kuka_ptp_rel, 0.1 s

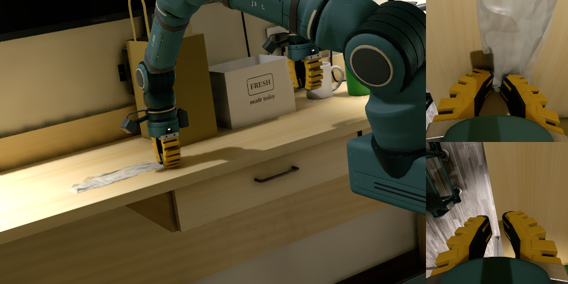R joints -52 58 -52 96 30 50 84, 560 -30 122, 0 0 -100, 100 0 0, 18. L joints 13 54 -1 77 -26 44 87, 645 312 13, 5 0 -100, 99 -11 5, 13. Torso joints 22. Camera -754 952 444, 85 -46 -26, -50 -85 -14

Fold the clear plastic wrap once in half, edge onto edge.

R: GRIP(16.0)
L: PTP_REL {A1 -0.16, A2 1.03, A3 0.16, A4 -2.16, A5 0.34, A6 2.14, A7 -0.35}
L: GRIP(26.8)
